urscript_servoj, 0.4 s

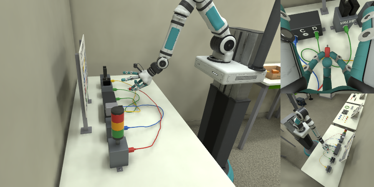R joints 1 36 129 18 -29 136, 616 -48 107, 68 -17 -72, -70 -44 -56, 91, tips 0 -125 122, 111 -36 130, 10 10 145, 12 -17 93, -12 -6 145. Torso joints 795. Base. Camera 838 958 597, -23 -86 -46, -97 24 5
servoj([0.0180, 0.6217, 2.2452, 0.3224, -0.5092, 2.3770])
rq_move(109)
set_thumb([0.000, -0.125, 0.122])
set_index([0.111, -0.036, 0.130])
set_middle([0.010, 0.010, 0.145])
set_ring([0.012, -0.017, 0.093])
set_little([-0.012, -0.006, 0.145])
set_torso([0.795])
set_base([0.000, 0.000, 0.0000])

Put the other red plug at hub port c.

servoj([-0.0261, 0.7254, 2.1360, 0.0842, -0.4933, 2.4693])
rq_move(132)
set_index([0.112, -0.037, 0.130])
set_middle([0.001, 0.003, 0.139])
set_ring([0.012, -0.017, 0.094])
set_little([-0.003, -0.001, 0.139])
